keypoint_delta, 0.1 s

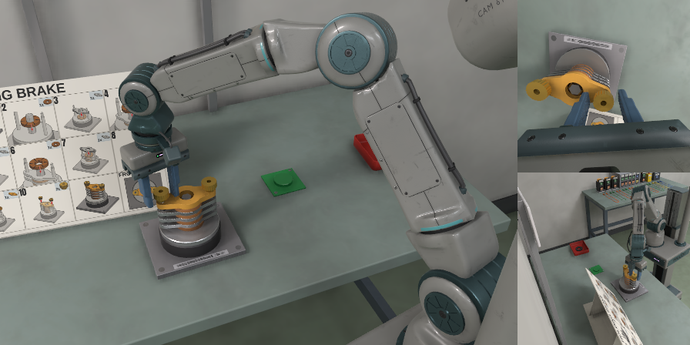R -189 670 802, 0 100 0, -81 0 -59, 44. Camera 1657, -1 61 79, 100 1 0

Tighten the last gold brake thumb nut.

R499499500475500521527500479
